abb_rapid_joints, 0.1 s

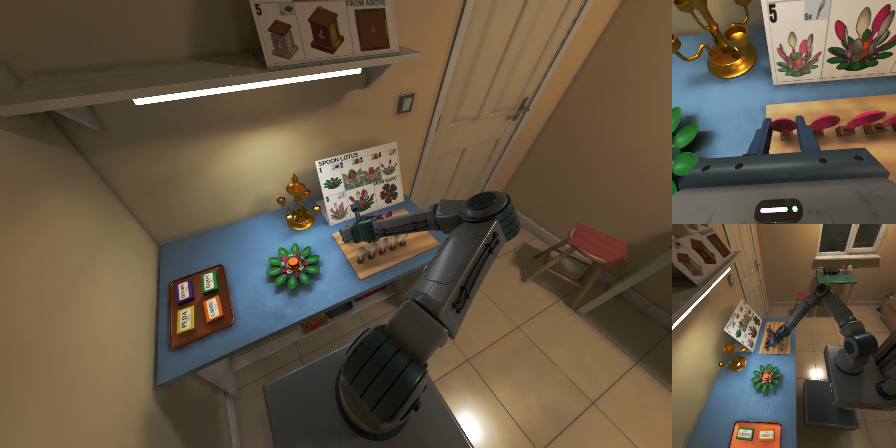R joints 72 73 54 115 -151 27 -92, 600 -204 876, 70 2 -72, 3 -100 0, 34. Torso joints 615. Base. Camera -3 117 1627, 63 -28 -72, -41 -91 0
MoveAbsJ [72.0,72.9,54.4,115.1,-151.3,26.7,-92.2], vmax, fine, tool0;
g_MoveTo 33.6;
Set_torso [614.7];
Set_base [0.0,0.0,0.0];

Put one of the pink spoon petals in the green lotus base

MoveAbsJ [71.2,69.1,54.8,116.3,-148.4,25.6,-91.8], vmax, fine, tool0;
g_MoveTo 0.0;
